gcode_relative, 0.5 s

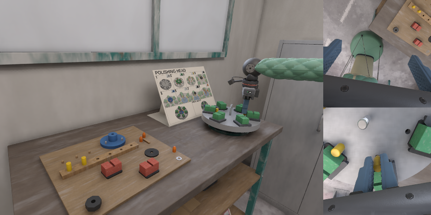R 285 -871 101, 0 0 -100, 11 -99 0, 13. L 637 -24 532, 0 0 -100, 0 -100 0, 110. Camera 272 71 401, 42 -84 -33, -89 -45 4

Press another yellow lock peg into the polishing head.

T1 G91 G1 X-0.4 Y-0.4 Z-7.2 A0.0 B0.0 C0.0 S6.5
T2 G91 G1 X0.0 Y-0.1 Z0.0
